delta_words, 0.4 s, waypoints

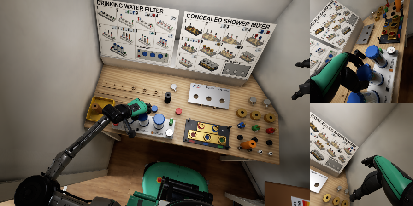R 482 558 266, 6 98 20, 25 -21 95, 96, tips 15 -12 123, 21 106 124, 4 106 125, -13 107 122, -28 104 102. L -73 846 222, 0 100 -1, -82 0 -57, 47, tips 15 -15 124, 24 -78 125, 6 -77 125, -10 -42 56, -22 -41 51. Base. Camera 1023, -1 95 32, 100 1 0

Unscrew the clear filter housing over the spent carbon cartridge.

R away 1 L right 2 down 1 ccw 40 close 15t505459487i498521496m500518495r500500500l500500500 B500500500
